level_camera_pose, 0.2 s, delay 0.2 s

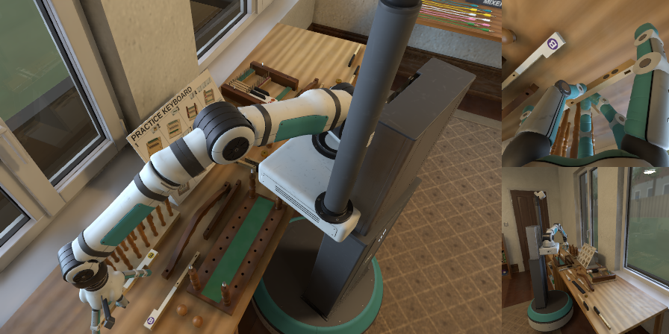R -359 931 300, 0 100 0, -89 0 45, 6, tips 0 -10 146, 100 -32 139, 6 10 146, -6 10 146, -100 -32 140. Base. Camera 1017, 0 77 63, 100 0 0
R410733325500600500411500545006t500500500i500500500m500500500r500500500l500500500 B500500500

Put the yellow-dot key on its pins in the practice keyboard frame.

R412704328500600500414500551010t500526481i490503506m488480484r512480485l502500501
